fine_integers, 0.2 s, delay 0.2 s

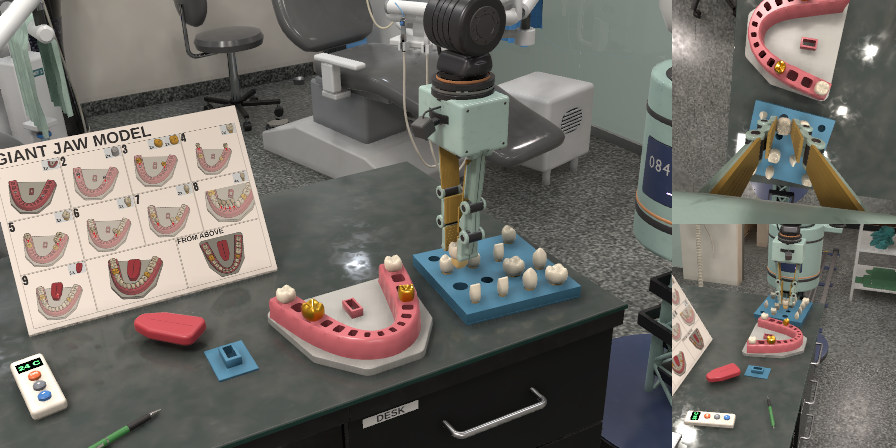R 639 71 106, 1 0 -100, 1 -100 0, 29. Base. Camera 1235 996 689, -35 -83 -45, -91 42 -6
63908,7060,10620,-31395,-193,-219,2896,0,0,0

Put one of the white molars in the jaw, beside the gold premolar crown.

67389,6998,13131,-30380,-8076,16,44,28,-1,-1
